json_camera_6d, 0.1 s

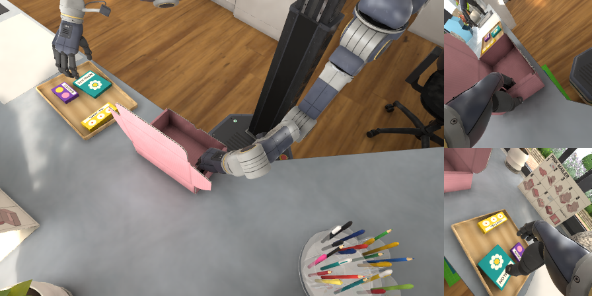R -462 -272 884, -11 48 87, -27 83 -49, 75, tips 15 2 125, 21 92 126, 4 92 125, -13 93 122, -28 94 108. L -21 71 851, -7 53 84, 80 53 -27, 4, tips 16 -50 123, 21 -69 124, 4 -69 124, -13 -69 121, -27 -68 109. Base. Camera 1554, 11 -51 -86
{"right": {"position": [-0.462, -0.272, 0.884], "rotation": [0.956, 0.289, -0.038, -0.270, 0.827, -0.493], "gripper": 0.075, "thumb": [0.015, 0.002, 0.125], "index": [0.021, 0.092, 0.126], "middle": [0.004, 0.092, 0.125], "ring": [-0.013, 0.093, 0.122], "little": [-0.028, 0.094, 0.108]}, "left": {"position": [-0.021, 0.071, 0.851], "rotation": [0.593, -0.656, 0.467, 0.802, 0.534, -0.268], "gripper": 0.004, "thumb": [0.016, -0.050, 0.123], "index": [0.021, -0.069, 0.124], "middle": [0.004, -0.069, 0.124], "ring": [-0.013, -0.069, 0.121], "little": [-0.027, -0.068, 0.109]}, "base": [0.000, 0.000, 0.000]}

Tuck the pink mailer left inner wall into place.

{"right": {"position": [-0.489, -0.269, 0.884], "rotation": [0.905, 0.411, -0.113, -0.411, 0.769, -0.490], "gripper": 0.075, "thumb": [0.015, 0.002, 0.124], "index": [0.021, 0.092, 0.126], "middle": [0.004, 0.092, 0.125], "ring": [-0.013, 0.092, 0.122], "little": [-0.028, 0.094, 0.108]}, "left": {"position": [-0.021, 0.072, 0.852], "rotation": [0.592, -0.657, 0.466, 0.803, 0.531, -0.271], "gripper": 0.000, "thumb": [0.018, -0.075, 0.109], "index": [0.021, -0.055, 0.120], "middle": [0.004, -0.063, 0.122], "ring": [-0.013, -0.066, 0.120], "little": [-0.027, -0.067, 0.109]}, "base": [0.000, 0.000, 0.000]}
